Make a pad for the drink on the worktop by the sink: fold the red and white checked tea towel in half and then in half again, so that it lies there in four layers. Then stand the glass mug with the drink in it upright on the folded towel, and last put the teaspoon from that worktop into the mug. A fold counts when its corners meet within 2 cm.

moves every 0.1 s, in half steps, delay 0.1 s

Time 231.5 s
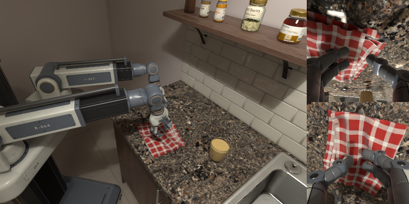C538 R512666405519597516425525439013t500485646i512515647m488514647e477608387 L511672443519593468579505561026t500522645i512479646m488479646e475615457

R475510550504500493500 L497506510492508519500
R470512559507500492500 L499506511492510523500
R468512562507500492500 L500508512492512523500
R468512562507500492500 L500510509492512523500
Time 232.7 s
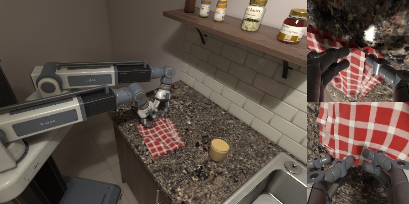C538 R501679432529593524428538441013t500485646i512515647m488514647e461620405 L511681447484589457580537546026t500522645i512479646m488479646e496624467

hold
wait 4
R499496497
hold
hold
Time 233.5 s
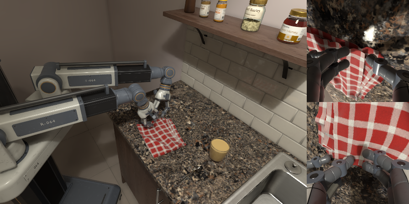C538 R501679432529593524428538441013t500485646i512515647m488514647e461620405 L511681447484589457580537546026t500522645i512479646m488479646e496624467

hold
R497506501 L498504499
R497516501 L498510499
R499518502 L498510499
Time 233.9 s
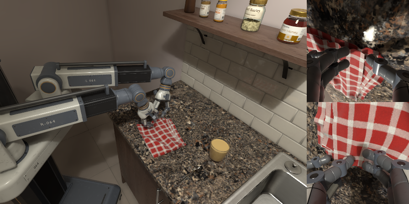C538 R501681432529593524428538441013t500485646i512515647m488514647e461622405 L511682447484589457580537546026t500522645i512479646m488479646e496625467

R499514502 L500508500
R497512501 L500508500
R498508499 L498508499
R498504499 Lt500502501
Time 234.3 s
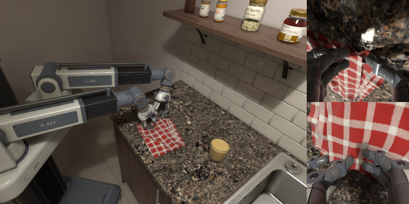C538 R501684433529593524428538441012t500485646i512514647m488513646e461624405 L511684447484589457581537546024t500520644i512479646m488479646e497626467

Lt500504502
Lt500505502
Rm500502501 Lt500506502
Lt500507502
R496500498
R493500496 Lt500508502
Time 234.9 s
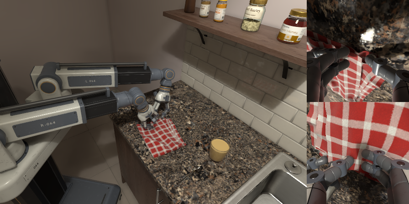C538 R500684432529593524428538441011t500485646i512513646m488513646e461625405 L511684447484589457581536546025t500521645i512479646m488479646e496626467

R491500495m500503501
R489500494
R488500493m500504501
R486500492
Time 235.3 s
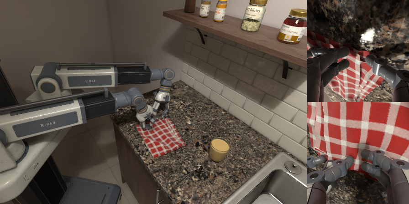C538 R498684431529593524428538441011t500485646i512513646m488512646e459625404 L511683447484589457581536546025t500521645i512479646m488479646e496626467

R486500492i500502501
R486500492i500503501m500505502 Lt500506502
R486500492
R486500492
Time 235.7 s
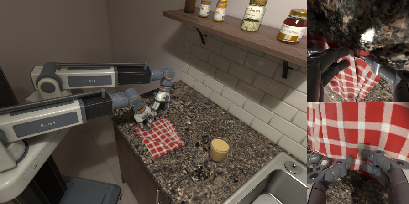C538 R496684430530593524428538442011t500485646i512513646m488513646e456625403 L511683447484589457581536546025t500521645i512479646m488479646e496626467

R486500492m500506502
R488500493i500503501 Lt500505502
R491500495i500503501
hold
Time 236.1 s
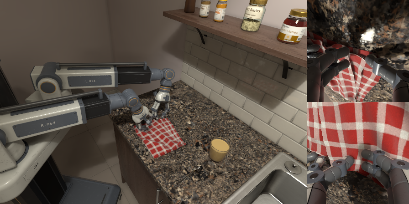C538 R494684429530593524428538441011t500485646i512513646m488513646e454624402 L511684447484589457581536546025t500521645i512479646m488479646e496626467

Ri500503501m500506502
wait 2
Ri500504501m500507502 L496496498
L499488497t500506502
L503482499503500499500t500506502
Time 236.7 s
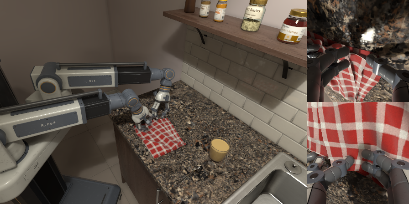C538 R494684429529593524428538441012t500485646i512514647m488513646e454624402 L511683447484589457581537546028t500524646i512479646m488479646e496625467

L506478501507500495500t500501500
L512474502514498487500t500498499
L519472506519498483500t500496499
L522472505521498482500
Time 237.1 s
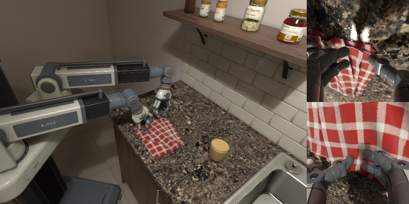C538 R494684429529593524428538441012t500485646i512515647m488514646e454624402 L514678448492594466583526550028t500524646i512479646m488479646e495619463

L520478504521498482500
Ri500502501 L511486504513498489500
hold
hold
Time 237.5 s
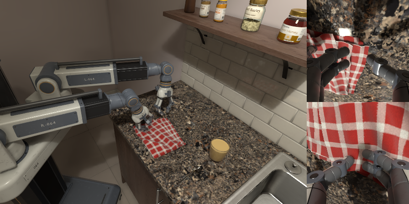C538 R494684429529593524428538441012t500485646i512514647m488514646e454624402 L517675449500597475584514553027t500523646i512479646m488479646e493615459

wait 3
R498496499
R498492499
R499488497
R500484496i500499499m500503501
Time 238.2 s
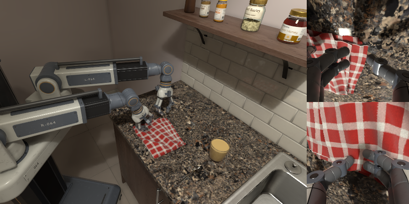C538 R494683429529593524428538441015t500485646i512516647m488517648e454623402 L517675449500597475584514553027t500523646i512479646m488479646e493615459

R504472493i500498499m500499500
R505462491m500496499
R507458490m500495499
R507462490m500496499
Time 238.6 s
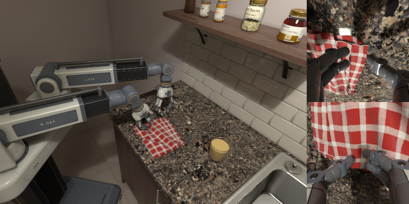C538 R495677428529593524428538441014t500485646i512515647m488517648e456618400 L517675449500597475584514553027t500523646i512479646m488479646e493615459

R504476493
R499490497
hold
hold
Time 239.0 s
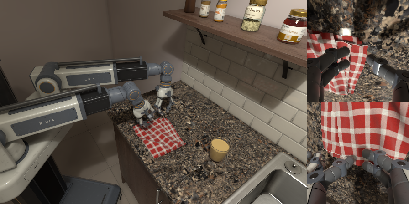C538 R496673427529593524428538441012t500485646i512514647m488514647e456616400 L517675449500597475584514553027t500523646i512479646m488479646e493615459

hold
Lt500495500i500504500m500503500
hold
Lt500494500
Lt500494500i500504500
Lt500494500
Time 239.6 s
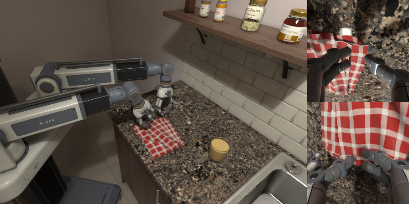C538 R496673427529593524428538441012t500485646i512514647m488514647e456616400 L517675449500597475584514553018t500517646i512482646m488482646e493615459

Lt500496500i500503500
hold
hold
hold
R503504504 L492500498495496509500
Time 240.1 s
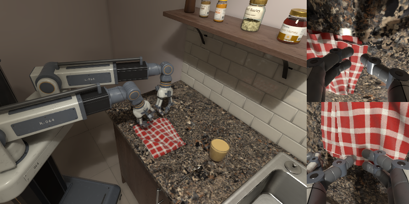C538 R496673427529593524428538441012t500485646i512514647m488514647e456616400 L517675449500597475584514553012t500512646i512485646m488482646e493615459

R506510510 L484504496488492518500
R506512515 L481508497484490525500
R506514515 L480510498483490527500
R507516513 L482512499485492524500
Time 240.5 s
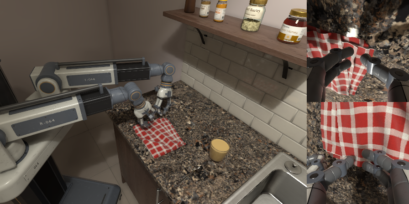C538 R497675429529593524428538441012t500485646i512514647m488514647e458618402 L514677449488593466577531556011t500512646i512486646m488482646e498619464

R506516510 L485514499488494518500
R504518509 L490518497493496510500
R502522508 L495522497498498504500
R503518504 L496520498
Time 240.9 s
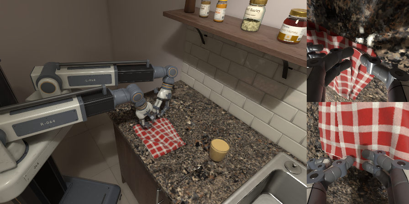C538 R499680432529593524428537441012t500485646i512514647m488514647e459622405 L511681448479588458571543556011t500512646i512486646m488482646e500625467

R502512501 L498514499
R498510499 L498510499
R498510499 L498508499
Lt500501500
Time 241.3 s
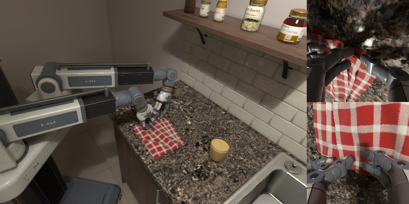C538 R499683432529593524428538441012t500485646i512514647m488514647e460624405 L511684448479589458571543556010t500511645i512486646m488482646e500627467

L498502499
L498502499t500503501
Rm500502500
R498500499 Lt500503501
R496500498 L498502499
R493500496i500501501
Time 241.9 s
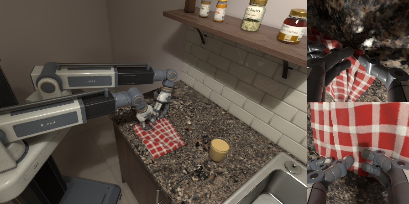C538 R499684432529593524428538441011t500485646i512513646m488513646e460625405 L511685448479589458571543556009t500509644i512486646m488482646e500627467

R489498494m500503501 L498502499
R486498492
R484498491m500504502
R482500490i500502501
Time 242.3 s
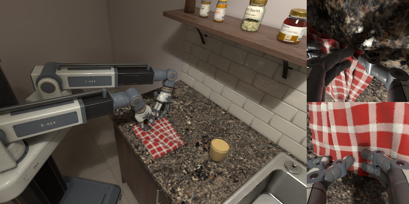C538 R497684431529593524428538441011t500485646i512513646m488513646e457624403 L511685448479589458571543556008t500509644i512486646m488482646e500627467

R482500490i500503501
R482500490
R482500490
R482500490i500504501m500505502
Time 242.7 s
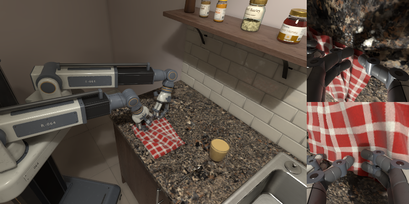C538 R493684429530593524428538441011t500485646i512513646m488513646e454624401 L511685448479589458571543556008t500509644i512486646m488482646e500627467

R484500491
R484500491
R488500493i500504501m500505502
hold
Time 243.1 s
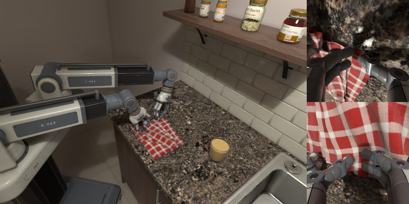C538 R490684427530592524428538442011t500485646i512514647m488513646e451624400 L511685448479589458571543556008t500509644i512486646m488482646e500627467

Rm500506502 L498502499
hold
Ri500504501 Lt500505502
L498494499t500508504
L498486499t500511505
Rm500507502 L499480497504500497500t500505502
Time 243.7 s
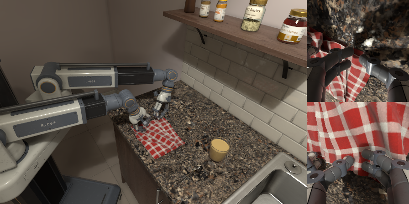C538 R490684427529593524428538441012t500485646i512514646m488513646e451624400 L511684448479589459571543556012t500513646i512486646m488482646e500626467

L498478495509500491500t500501500
L500476491516502484500t500497498
L502474488520502479500t500497499
L503476486521502477500
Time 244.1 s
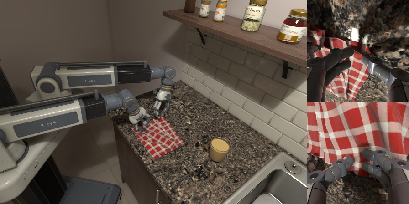C538 R490684427529593524428538441012t500485646i512515647m488514647e451624400 L512679447488594468575529559013t500514646i512486646m488482646e495620461

Ri500503501 L502480488520500479500
L500486491514500487500
hold
hold
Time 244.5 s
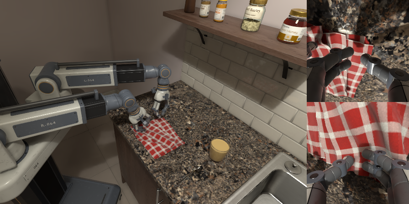C538 R490684427529593524428538441012t500485646i512515647m488514647e451624400 L513677446498598478577515561012t500513646i512486646m488482646e489616454

hold
Ri500502501 L485508506496496511500
L474518513495492522500
L479524514497492519500
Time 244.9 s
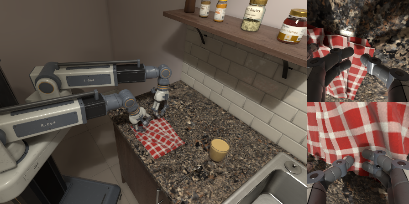C538 R490684427529593524428538441012t500485646i512514647m488514647e451624400 L510679447491597476574523563012t500513646i512486646m488482646e491618457

L486524508498494512500
L494522503
L497516501
L498514499
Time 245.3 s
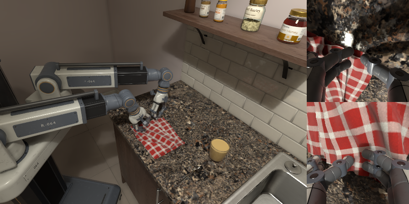C538 R490684427529593524428538441012t500485646i512514647m488514647e451624400 L508684448486596475571528565012t500513646i512486646m488482646e492623459

L498510499
L498508499
Lt500504501
Lt500507503
Ri500502501 Lt500509504
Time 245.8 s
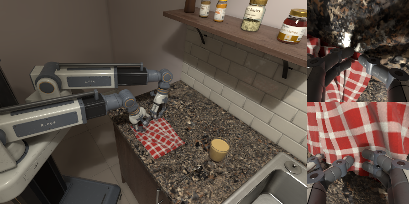C538 R490684427529593524428538441012t500485646i512514647m488514647e451624400 L509685448486596475571527565009t500510644i512486646m488482646e492624459

Lt500512505
R494502494 Lt500513505
R489502492 Lt500514505
R485502490i500502501 Lt500515505
R487500491
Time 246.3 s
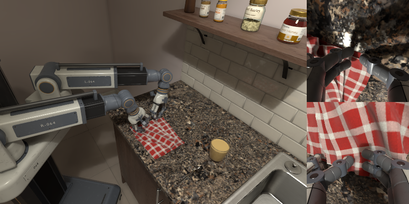C538 R489684426530593524428538442012t500485646i512514647m488514647e449624399 L508685448486596475571527565011t500511645i512486646m488482646e492624459

R489500492
R490498493
R494492494 Lt500513504
R497486496i500501500 Lt500513503
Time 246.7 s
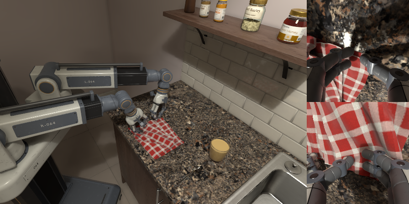C538 R487683425529593524428538442013t500485646i512515647m488515647e447624397 L508684448486596475571527565011t500512645i512486646m488482646e492623459

R503478495i500500499m500503501 Lt500512503
R508470493i500499499m500498499
R510464490m500495499 Lt500511503
R511464488i500499500
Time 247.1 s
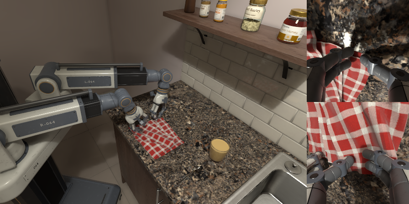C538 R487678423529593524428538441015t500485646i512515647m488518648e448619396 L508685448486596475571527565011t500512645i512486646m488482646e492624459

R507476490m500497499 Lt500510504
hold
Lt500509505
Lt500509505
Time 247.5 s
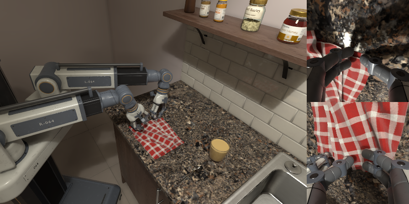C538 R489674422529593524428538441012t500485646i512514647m488514647e449617395 L508685448486596475571527565010t500511645i512486646m488482646e492624459

Lt500508505
Lt500509505
R502500501
Lt500510503
Lt500511502
Lt500512501
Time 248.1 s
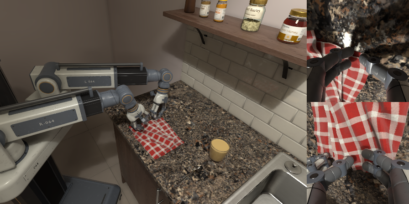C538 R489675422529593524428538441012t500485646i512514647m488514647e449617395 L508684448486596475571527565010t500511646i512486646m488482646e492623459

Lt500513500
hold
L498506499503500499500t500512502
L498504499509500496500t500510505
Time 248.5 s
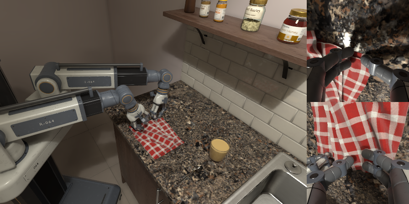C538 R489675422529593524428538441012t500485646i512514647m488514647e449617395 L508685448486596475571527565013t500514642i512486646m488482646e492624458

L499504497515500494500t500507507
L499506497515500494500t500500506
L499508497515500494500t500498505
L497510496515500494500t500500505
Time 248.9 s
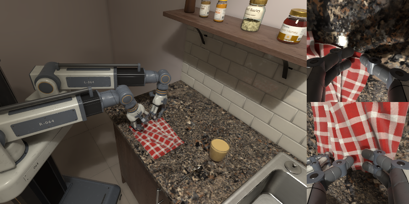C538 R489675422529593524428538441012t500485646i512514647m488514647e449617396 L509685448491599486572516567009t500510646i512486646m488482646e489622453

L494512494516500495500
L494512494516500495500t500506502
L494514494511500497500t500510499
Lt500512497
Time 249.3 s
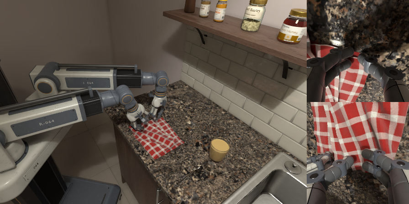C538 R489675422529593524428538441012t500485646i512514647m488514647e449617395 L508685448496600497573505568008t500509647i512486646m488482646e486622447

Lt500512496
L497508501500500500500t500511497
Lt500502501
Lt500496503i500499501
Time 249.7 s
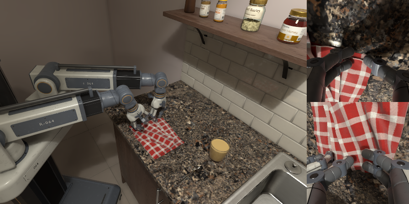C538 R489675422529593524428538441012t500485646i512514647m488514647e449617395 L508686447496600497573505568017t500519642i512486646m488483645e486622447

Li500498501m500494501
Lt500496502i500499501m500489501
Lt500495502
Lt500495503i500501500
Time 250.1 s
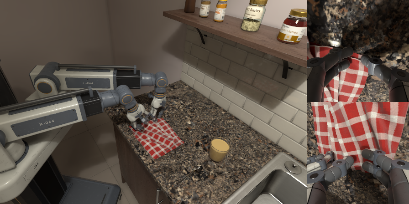C538 R489675422529593524428538441012t500485646i512514647m488514647e449617395 L508685448496600497573505569015t500512645i512485647m488476646e486622447

Li500501499
Lt500499503
Lt500503501
Lt500507500
Lt500510498
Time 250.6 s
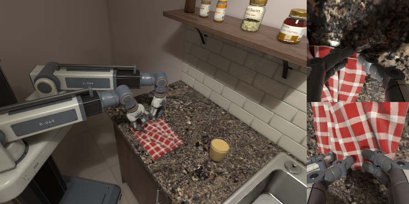C538 R489675422529593524428538441012t500485646i512514647m488514647e449617395 L508685448497600498573504569013t500509647i512486646m488472646e486622447

Lt500511497
Lt500512498
Lt500506501
Lt500498503i500499501
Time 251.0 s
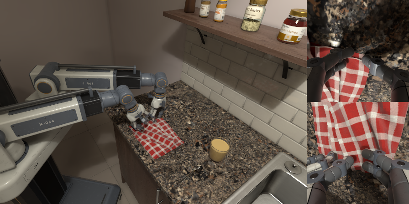C538 R489675422529593524428538441012t500485646i512514647m488514647e449617395 L508686448496600497573505568021t500519643i512486646m488474646e486622447

L500504500t500492503
L498488499t500489504
L496468495t500489503
R498498499 L499456490493504496500t500492501
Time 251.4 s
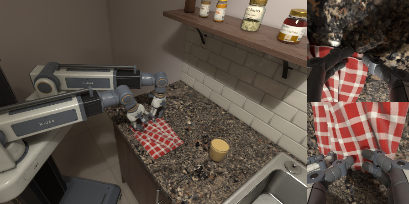C538 R489675422529593524428538441012t500485646i512514647m488514647e449617395 L508684448496600497573505568016t500512647i512485647m488472646e486620447

L500458484484508491500t500500499
L499472481481508489500t500504498
L499482481481508489500t500506498
L498490487486506492500t500504499
